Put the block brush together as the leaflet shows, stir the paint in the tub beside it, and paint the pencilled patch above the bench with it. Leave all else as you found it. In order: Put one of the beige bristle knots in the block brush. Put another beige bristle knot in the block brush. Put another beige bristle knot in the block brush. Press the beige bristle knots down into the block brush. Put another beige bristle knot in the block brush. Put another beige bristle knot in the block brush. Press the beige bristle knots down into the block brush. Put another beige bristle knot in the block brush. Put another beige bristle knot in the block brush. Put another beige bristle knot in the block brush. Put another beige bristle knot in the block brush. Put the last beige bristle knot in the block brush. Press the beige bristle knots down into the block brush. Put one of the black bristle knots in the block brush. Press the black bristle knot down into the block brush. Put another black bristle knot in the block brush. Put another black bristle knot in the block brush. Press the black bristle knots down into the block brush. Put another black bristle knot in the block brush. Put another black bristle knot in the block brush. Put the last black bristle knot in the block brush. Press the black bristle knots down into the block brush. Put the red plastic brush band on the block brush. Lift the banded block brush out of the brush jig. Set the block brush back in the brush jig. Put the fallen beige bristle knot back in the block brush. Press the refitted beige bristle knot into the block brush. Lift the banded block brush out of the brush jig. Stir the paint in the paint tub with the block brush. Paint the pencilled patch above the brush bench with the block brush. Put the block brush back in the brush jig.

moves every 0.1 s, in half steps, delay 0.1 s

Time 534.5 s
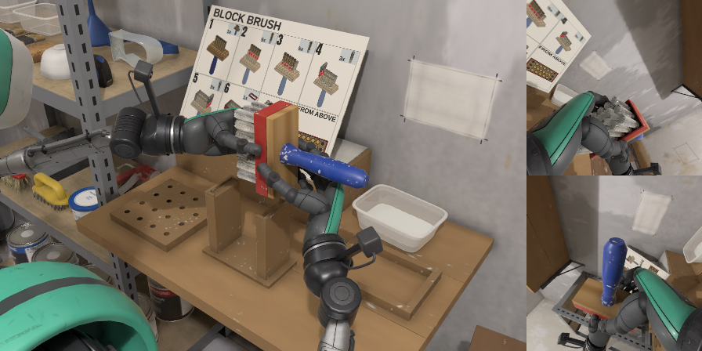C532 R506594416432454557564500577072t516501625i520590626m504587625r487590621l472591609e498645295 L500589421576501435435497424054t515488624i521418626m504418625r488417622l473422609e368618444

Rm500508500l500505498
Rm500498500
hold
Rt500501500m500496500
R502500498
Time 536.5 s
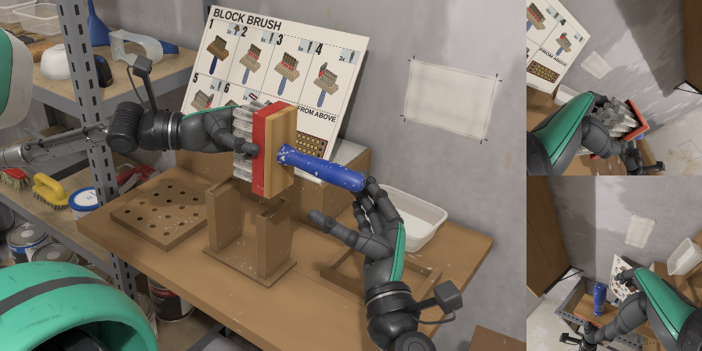C532 R526600397432454557564500577096t515488623i521605624m504606625r487607622l473602603e495644286 L498588422575508435435497424054t516488624i520418625m504418625r487418622l473422609e367615445

R553522428 L471496510524500529500
R546520435 L473498510524500529500t501476496
R535516447e491502493 L475500509524500529500
R520510467 L475500509524500529500
L473502512524500529500
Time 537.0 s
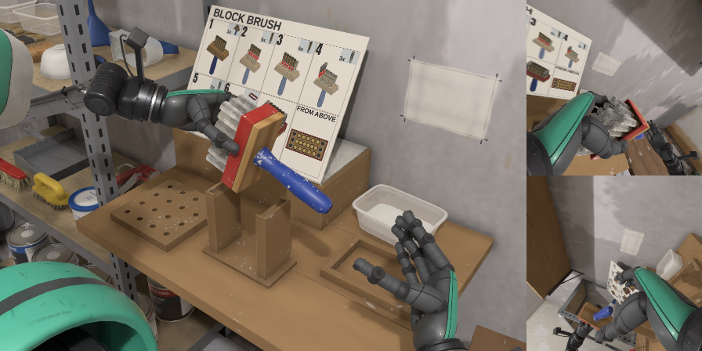C532 R538606381432454557564500577096t515488623i521606624m504606625r487607622l473603603e491645283 L490589425568544441436497423054t516488624i520418625m504418625r487418622l473422609e363598450

L475506511524500529500
L477508511524500529500e507462505
L479510511524500529500
L481512511524500529500
L483514510524500529500
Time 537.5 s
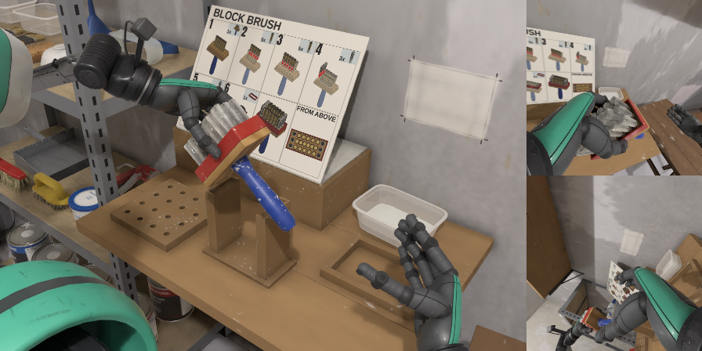C532 R538606381432454557564500577096t515488623i521606624m504606625r487607622l473603603e490645283 L484593428555569453437497422054t516488624i520418625m504418625r487418622l473422609e363591451

L487516510524500529500
L489518511524500529500t500476496
L493520511524500529500
L498520512524500529500
L500520512524500529500
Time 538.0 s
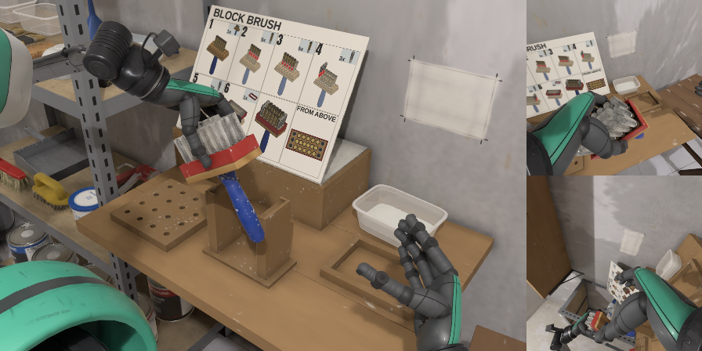C532 R538606381432454557564500577096t515488623i521606624m504606625r487607622l473603603e490645283 L481600432531591472438497422054t516488624i520418625m504418625r487418622l473422609e372584452

L504520512524500529500
L506520511524500527500e544472496
L508520513524500527500
L510522517524500527500t499475496m500508499r501504499
L517528522519500524500
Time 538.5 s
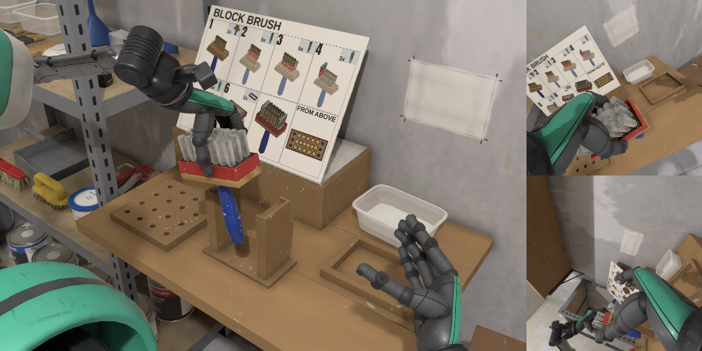C532 R538606381432454557564500577096t515488623i521606624m504606625r487607622l472603603e491645283 L481606436509599491438498421054t516488624i520418625m504418625r487418622l473422609e382579451

L524538531514500516500
L534544544
L539548549502500502500
L536550542
L526548527
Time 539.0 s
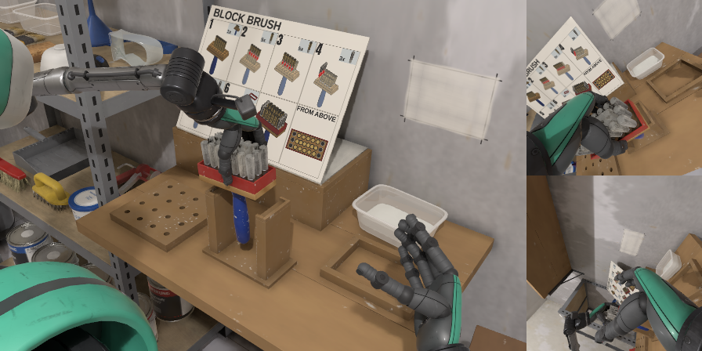C532 R538606381432454557564500577096t515488623i521606624m504606625r487607622l472603603e491645283 L489617446498600499439498421054t515488624i520419625m504418625r488418621l473422609e391580449

L514528512e506506499
L504508503
hold
hold
hold
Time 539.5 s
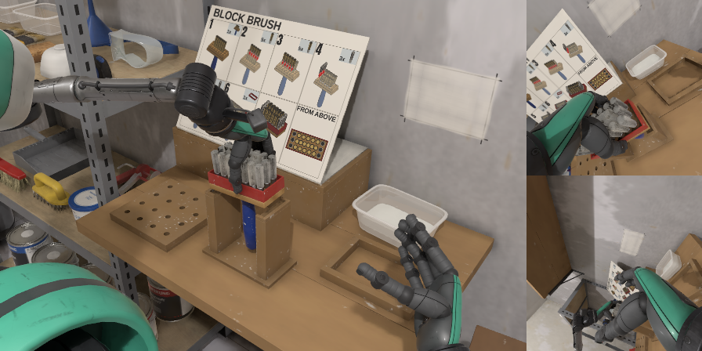C532 R538606381432454557564499577096t515488623i521606624m504606625r487607622l472603603e491645283 L492623449499600499439499421054t515488624i520419625m504418625r488418621l473422609e393583449

hold
hold
hold
L500496498
hold
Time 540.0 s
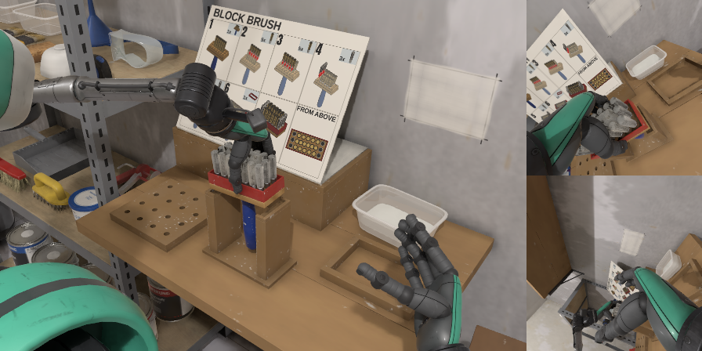C532 R538606381432454557564500577096t515488623i521606624m504606625r487607622l472603603e491645283 L492623449499600499439499421054t515488624i520419625m504418625r488418621l473422609e393583449

hold
hold
hold
hold
hold
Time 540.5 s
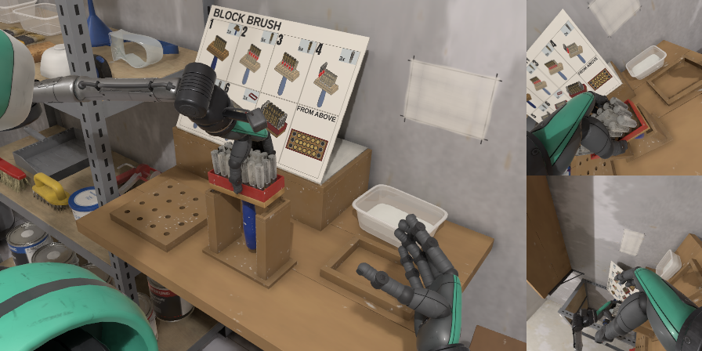C532 R538606381432454557564500577096t515488623i521606624m504606625r487607622l472603603e491645283 L492622449499600499439499421054t515488624i520419625m504418625r488418621l473422609e393583449

hold
hold
hold
hold
hold
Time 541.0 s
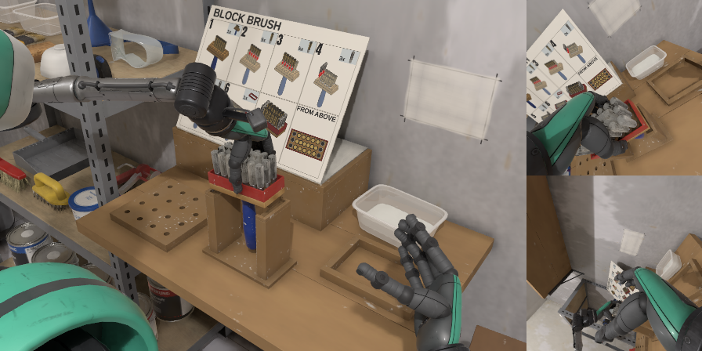C532 R538606381432454557564500577096t515488623i521606624m504606625r487607622l472603603e491645283 L492622449499600499439499421054t515488624i520419625m504418625r488418621l473422609e393583449

hold
hold
Lt501474496i501512499r500503500
hold
hold
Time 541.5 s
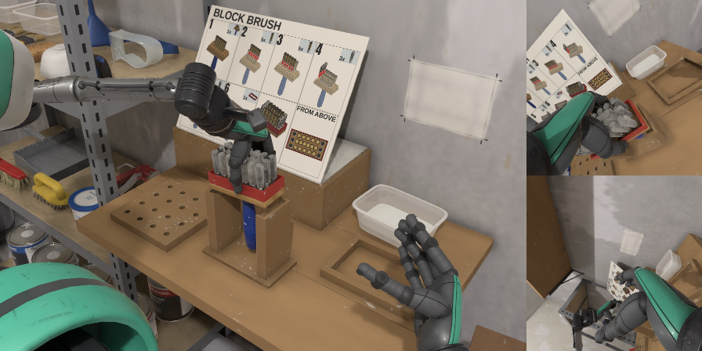C532 R538606381432454557564500577096t515488623i521606624m504606625r487607622l472603603e491645283 L492623449499600499439499421054t515488624i521418625m504418625r488418622l473422609e393583449

hold
hold
hold
hold
hold
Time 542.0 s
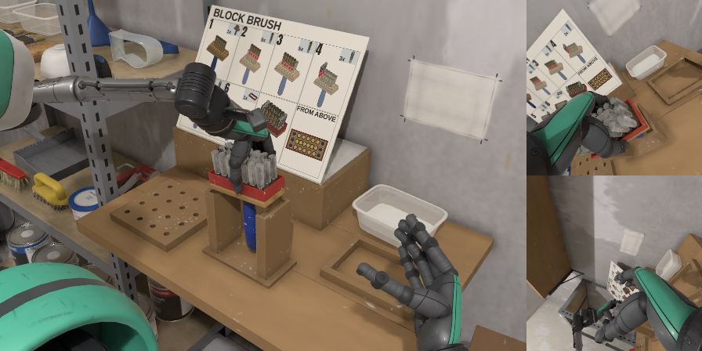C532 R538606381432454557564500577096t515488623i521606624m504606625r487607622l472603603e491645283 L492623449499600499439499421054t515488625i521418625m504418626r488418622l473422609e393583449

hold
hold
hold
hold
hold
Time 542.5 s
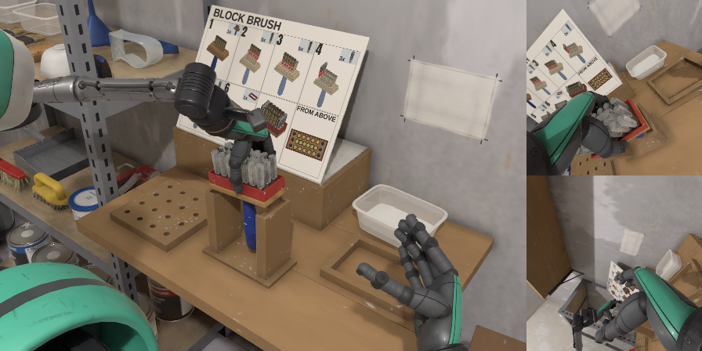C532 R538606381432454557564500577096t515488623i521606624m504606625r487607622l472603603e491645283 L492623449499600499439499421054t515488625i521418625m504418626r488418622l473422609e393583449

hold
hold
hold
hold
hold
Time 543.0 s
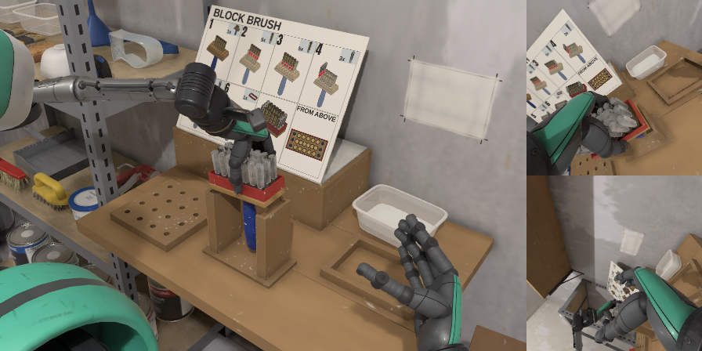C532 R538606381432454557564500577096t515488623i521606624m504606625r487607622l472603603e491645283 L492623449499600499439499421054t515488625i521418625m504418626r488418622l473422609e393583449

hold
hold
hold
hold
hold
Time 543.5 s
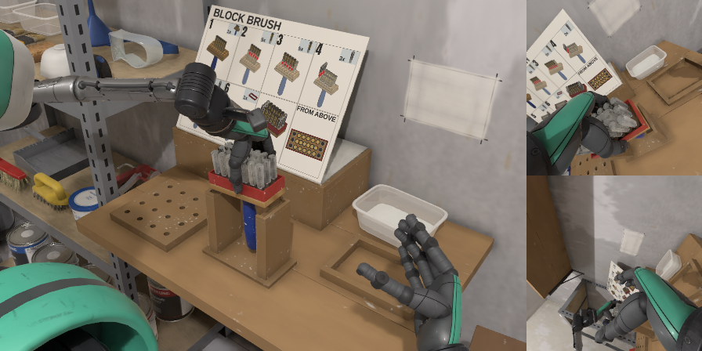C532 R538606381432454557564500577096t515488623i521606624m504606625r487607622l472603603e491645283 L492623449499600499439499421054t515488625i521418625m504418626r488418622l473422609e393583449

Lt502474495i499513498m500509498
hold
hold
hold
hold
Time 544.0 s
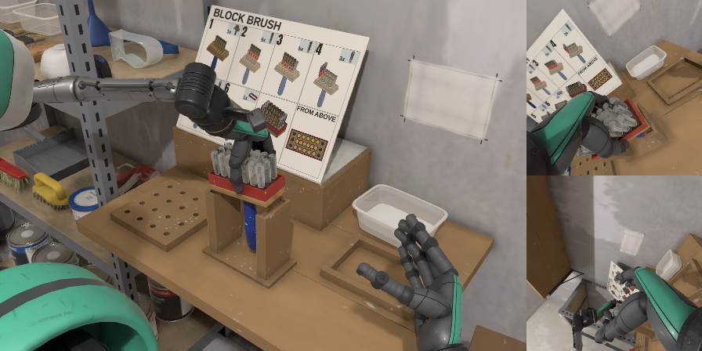C532 R538606381432454557564500577096t515488623i521606624m504606625r487607622l472603603e491645283 L492623449499600499439499421054t516488625i520418625m504418625r488418622l473422609e393583449

hold
hold
hold
Lt499474495r500504499
hold
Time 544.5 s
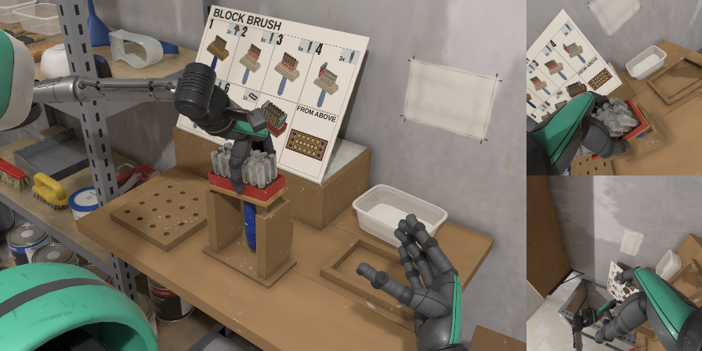C532 R538606381432454557564500577096t515488623i521606624m504606625r487607622l472603603e491645283 L492623449499600499439499421054t516487625i520418625m504418625r488418622l473422609e393583449

hold
hold
hold
hold
hold
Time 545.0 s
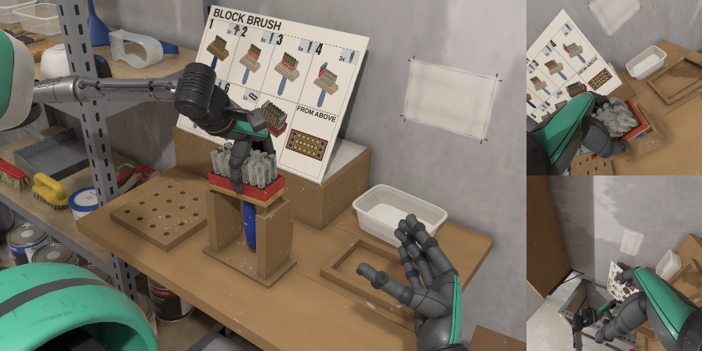C532 R538606381432454557564500577096t515488623i521606624m504606625r487607622l472603603e491645283 L492623449499600499439499421054t516487624i520418625m504418625r488418621l473422609e393583449

hold
hold
hold
hold
Lt498475495i501513499
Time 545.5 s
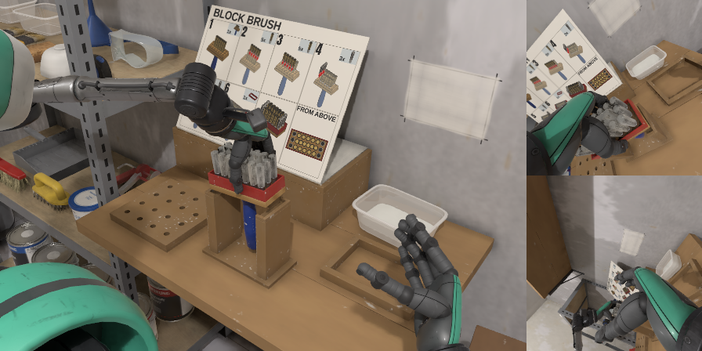C532 R538606381432454557564500577096t515488623i521606624m504606625r487607622l472603603e491645283 L492623449499600499439499421054t516487624i520418625m504418625r488418621l473422609e393583449

hold
hold
hold
hold
hold
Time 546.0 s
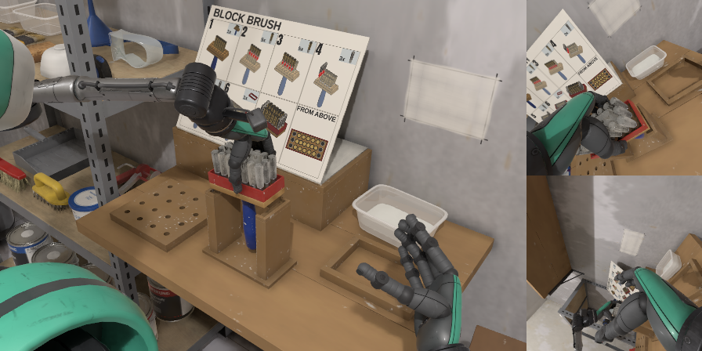C532 R538606381432454557564500577096t515488623i521606624m504606625r487607622l472603603e491645283 L492623449499600499439499421054t514488624i521418625m504418625r488418621l473422609e393583449

hold
hold
hold
Lt501474496
hold
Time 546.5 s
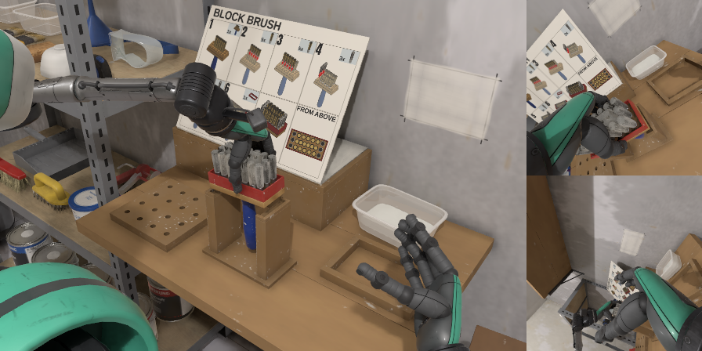C532 R538606381432454557564500577096t515488623i521606624m504606625r487607622l472603603e491645283 L492623449499600499439499421054t514488624i521419625m504418625r488418621l473422609e393583449

hold
hold
hold
hold
hold
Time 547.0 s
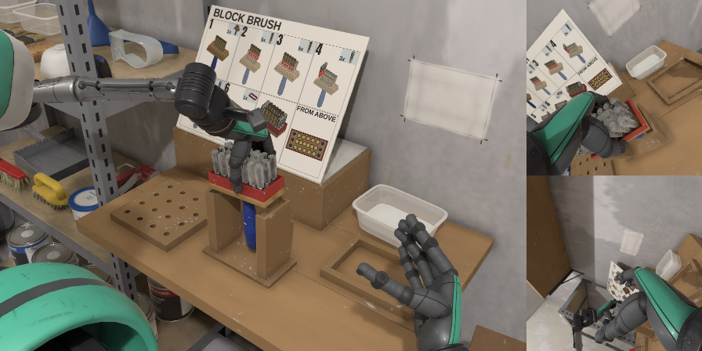C532 R538606381432454557564500577096t515488623i521606624m504606625r487607622l472603603e491645283 L492623449499600499439499421054t515488625i521418625m504418625r488418621l473422609e393583449

hold
hold
hold
hold
hold
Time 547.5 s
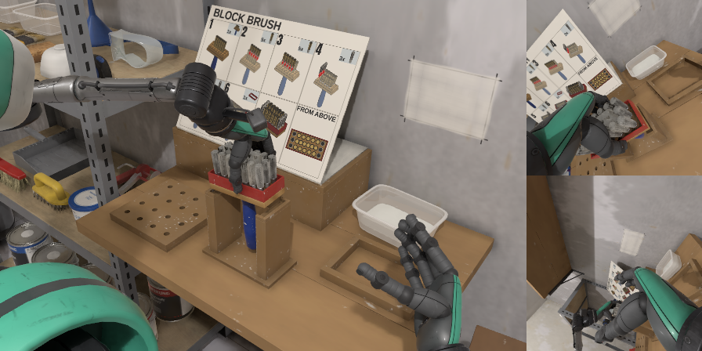C532 R538606381432454557564500577096t515488623i521606624m504606625r487607622l472603603e491645283 L492623449499600499439499421054t515488625i521418625m504418625r488418621l473422609e393583449

hold
Lt502474495i499513499
hold
L498498500502500502500
L500504500503502506500
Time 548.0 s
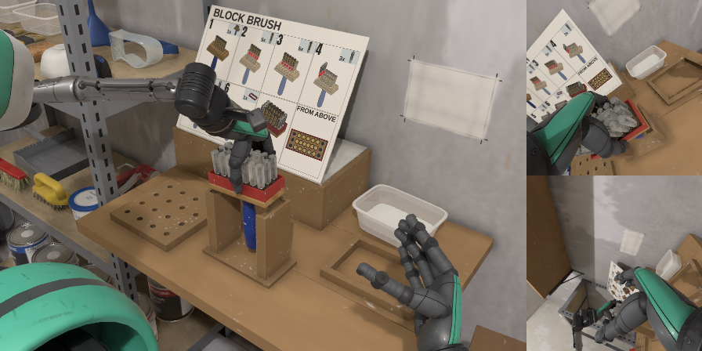C532 R538606381432454557564500577096t515488623i521606624m504606625r487607622l472603603e491645283 L492623449499600499439499421054t516488624i521418625m504418625r488418621l473422609e393583449

L502510502501502508500
L502512502501502510500
L502510500501502510500
hold
hold
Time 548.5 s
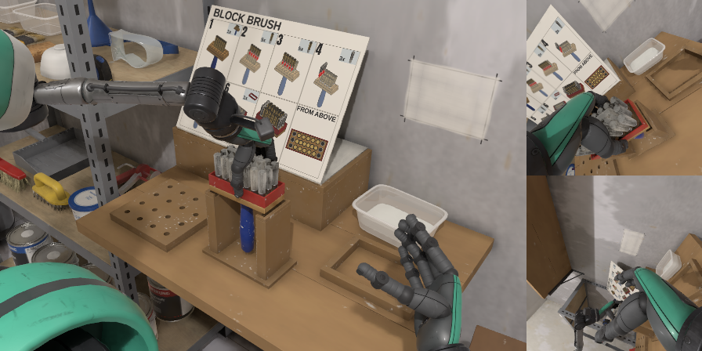C532 R538606381432454557564500577096t515488623i521606624m504606625r487607622l472603603e491645283 L492625449491600500438495422054t516487624i520418625m504418625r488418621l473422609e396583448

Lt499474495
hold
L500498500
hold
hold
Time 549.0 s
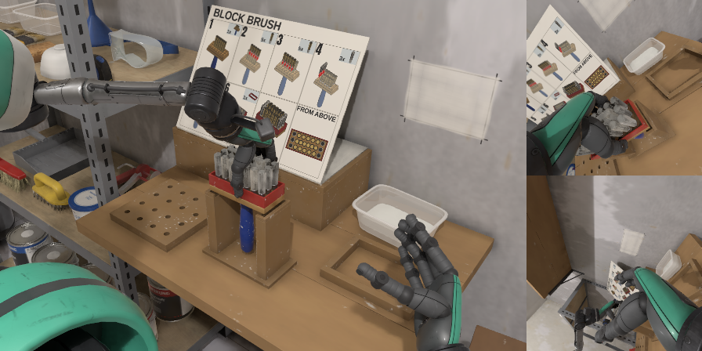C532 R538606381432454557564500577096t515488623i521606624m504606625r487607622l472603603e491645283 L492625449491600501438495422054t516487624i520418625m504418625r488418621l473422609e396583448

hold
hold
hold
hold
hold
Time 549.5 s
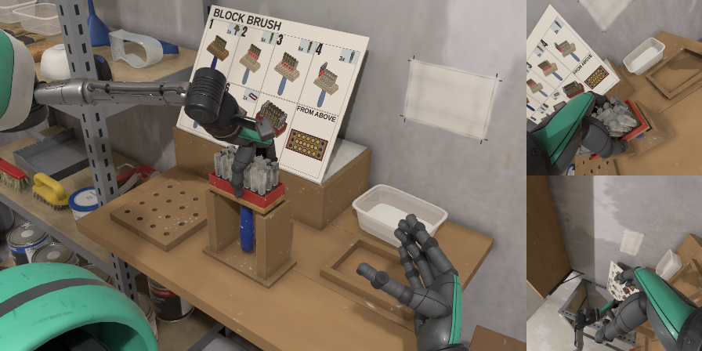C532 R538606381432454557564500577096t515488623i521606624m504606625r487607622l472603603e491645283 L492625449491600501438495422054t516487624i520418625m504418625r488418621l473422609e396583448

hold
hold
hold
hold
Lt498475495m501509499
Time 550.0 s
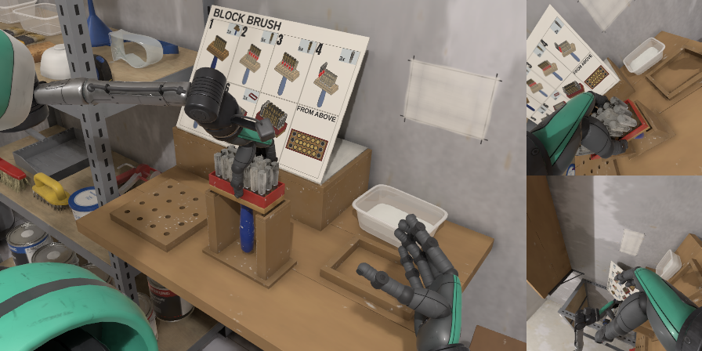C532 R538606381432454557564500577096t515488623i521606624m504606625r487607622l472603603e491645283 L492625449491600501438495422054t516487624i520418625m504418625r488418621l473422609e396583448

hold
hold
hold
hold
hold
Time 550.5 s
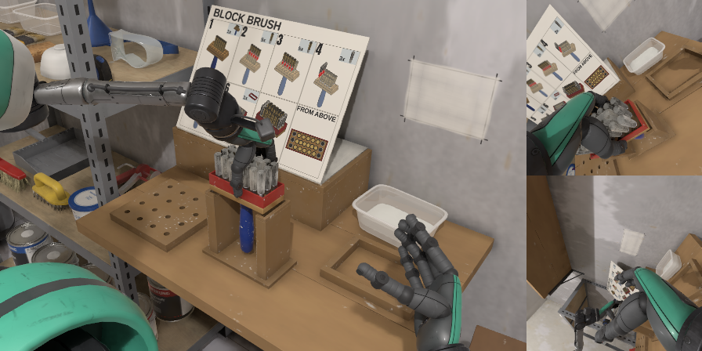C532 R538606381432454557564500577096t515488623i521606624m504606625r487607622l472603603e491645283 L492625449491600501438495422054t514488624i520418626m504418626r488418621l473422609e396583448

hold
hold
hold
hold
hold
